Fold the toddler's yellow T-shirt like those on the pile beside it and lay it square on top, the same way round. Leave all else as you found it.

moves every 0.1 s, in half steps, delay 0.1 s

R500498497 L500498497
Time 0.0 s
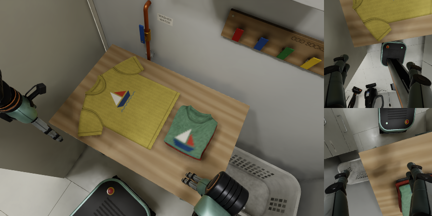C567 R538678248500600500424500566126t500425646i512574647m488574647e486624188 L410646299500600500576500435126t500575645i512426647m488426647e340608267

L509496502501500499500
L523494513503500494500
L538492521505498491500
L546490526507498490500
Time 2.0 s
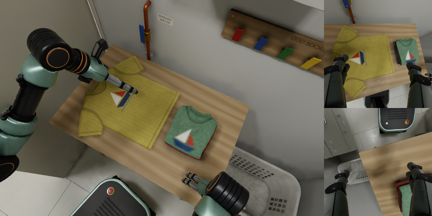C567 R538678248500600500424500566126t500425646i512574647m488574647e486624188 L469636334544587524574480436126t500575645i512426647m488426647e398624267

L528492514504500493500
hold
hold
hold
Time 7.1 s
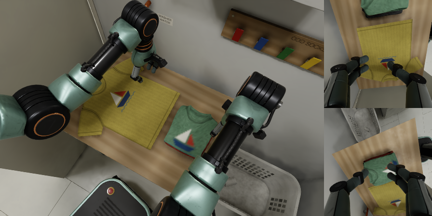C567 R552648295500600500427500432042t500470646i512529647m488529647e506600231 L489648346500600500437500422042t500530646i512471647m488471647e433603290

hold
hold
hold
B502504504
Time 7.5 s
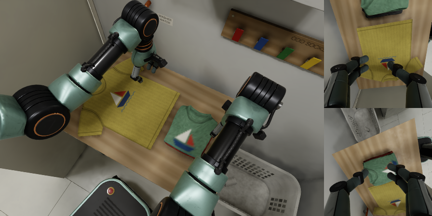C567 R552648295500600500427500432042t500470646i512529647m488529647e506601230 L489648346500600500437500422042t500530646i512471647m488471647e433603290

B507515517
B513530533
B517542546
B519549553
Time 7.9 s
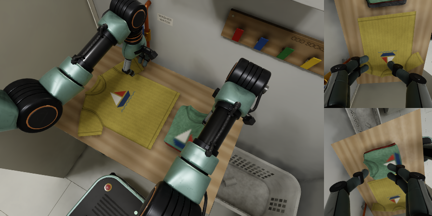C567 R537648319499600500434500425042t500470646i512529647m488529647e498600247 L469648364500600501445500416042t500530646i512471647m488471647e421603301

B519548553
B516540544
B510524527
hold
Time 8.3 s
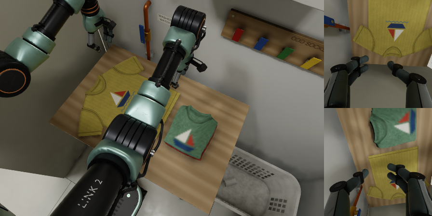C567 R515648346501600499442499418042t500470646i512529647m488529647e484601272 L442649384501600500455500411042t500530646i512471647m488471647e401604315

hold
hold
hold
hold
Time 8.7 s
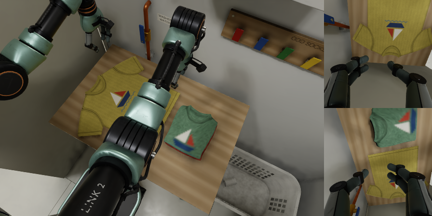C567 R518648343500600500442500418042t500470646i512529647m488529647e484601272 L445647380500600501455501411042t500530646i512471647m488471647e401603315

hold
hold
hold
hold
